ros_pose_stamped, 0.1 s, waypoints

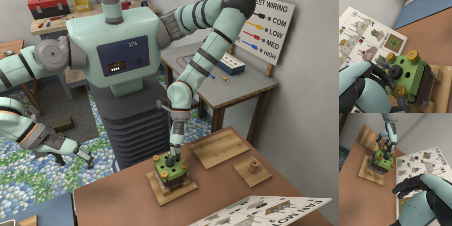R 423 -251 212, 0 0 -100, 51 86 0, 65, tips 12 1 104, 20 78 105, 5 79 105. L 446 35 114, 1 0 -100, -84 54 -1, 7, tips 18 -25 91, 15 -52 92, 5 -36 55. Base. Camera 833 -146 664, -69 30 -66, 43 90 -5
right_pose: {position: {x: 0.4232, y: -0.2510, z: 0.2119}, orientation: {x: -0.262, y: -0.965, z: 0.001, w: 0.001}}
right_gripper: {position: 0.0647}
right_thumb: {thumb_x: 0.0122, thumb_y: 0.0011, thumb_z: 0.1039}
right_index: {index_x: 0.0202, index_y: 0.0783, index_z: 0.1053}
right_middle: {middle_x: 0.0050, middle_y: 0.0785, middle_z: 0.1049}
left_pose: {position: {x: 0.4457, y: 0.0352, z: 0.1142}, orientation: {x: -0.479, y: 0.878, z: -0.002, w: 0.003}}
left_gripper: {position: 0.0068}
left_thumb: {thumb_x: 0.0179, thumb_y: -0.0249, thumb_z: 0.0907}
left_index: {index_x: 0.0147, index_y: -0.0523, index_z: 0.0921}
left_middle: {middle_x: 0.0054, middle_y: -0.0363, middle_z: 0.0552}
base: {forward: 0.0000, left: 0.0000, turn_left: 0.000}

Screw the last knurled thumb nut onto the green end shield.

right_pose: {position: {x: 0.4232, y: -0.2532, z: 0.2117}, orientation: {x: -0.264, y: -0.964, z: -0.001, w: -0.002}}
right_gripper: {position: 0.0656}
right_thumb: {thumb_x: 0.0122, thumb_y: 0.0010, thumb_z: 0.1039}
right_index: {index_x: 0.0202, index_y: 0.0788, index_z: 0.1053}
right_middle: {middle_x: 0.0050, middle_y: 0.0784, middle_z: 0.1049}
left_pose: {position: {x: 0.4444, y: 0.0327, z: 0.1139}, orientation: {x: -0.274, y: 0.962, z: 0.002, w: 0.001}}
left_gripper: {position: 0.0000}
left_thumb: {thumb_x: 0.0168, thumb_y: -0.0446, thumb_z: 0.0791}
left_index: {index_x: 0.0189, index_y: -0.0322, index_z: 0.0783}
left_middle: {middle_x: 0.0054, middle_y: -0.0368, middle_z: 0.0532}
base: {forward: -0.0001, left: -0.0002, turn_left: 0.000}
